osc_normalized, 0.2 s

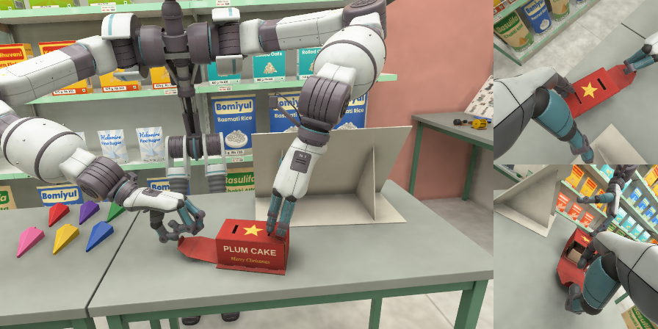R 622 40 37, 10 34 -93, 25 90 36, 22, tips 24 29 133, 25 88 135, 9 54 93. L 657 280 138, -57 -7 -82, -77 38 51, 119, tips 21 14 152, 30 -130 153, 6 -130 155. Base. Camera 1286 174 463, -94 4 -34, 7 100 -6

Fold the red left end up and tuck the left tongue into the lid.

[0.002, 0.006, 0.000, 0.000, 0.000, 0.000, 0.63, 0.000, 0.000, 0.000, 0.000, 0.000, 0.000, 0.000, 0.000, 0.000, 0.000, 0.000, 0.000, 0.000, 0.000, 0.000, -1.00, 0.000, 0.000, 0.000, 0.000, 0.000, 0.000, 0.000, 0.000, 0.000, 0.000, 0.000, 0.000]
